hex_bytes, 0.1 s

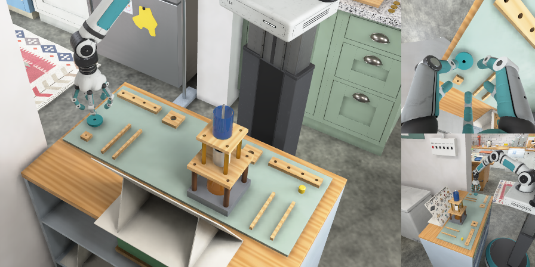R -353 1218 1350, 1 100 0, 64 -1 -77, 70, tips 0 -43 147, 40 -13 147, 25 35 147, -25 35 147, -41 -14 146. Base. Camera 1333, 1 71 70, 100 -2 0

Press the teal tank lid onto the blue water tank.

7F17CB8B68008008008E8800800800800800800800800800800800800800800800800800800
